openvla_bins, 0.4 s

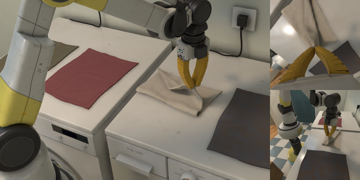R 180 -15 1201, 8 79 61, 87 -35 34, 0. Camera 830, -8 -78 -62

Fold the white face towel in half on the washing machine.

130 126 128 128 128 128 0
